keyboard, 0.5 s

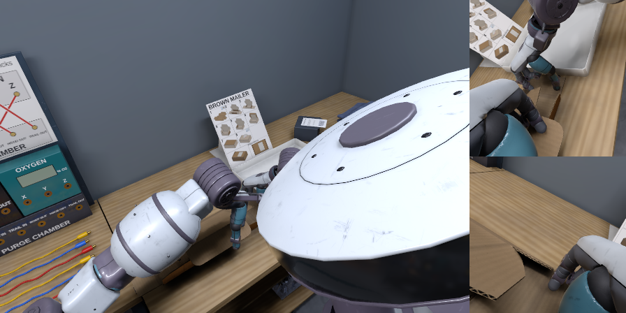R 0 786 787, -14 98 -14, -70 0 71, 47, tips 22 11 152, 22 103 154, 9 54 91. L -45 664 575, -4 98 -20, -16 -20 -97, 49, tips 21 -11 153, 21 -105 154, 9 -54 93. Base. Camera 808, -5 57 82, 100 9 0

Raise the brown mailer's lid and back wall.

R> x1 L> d1
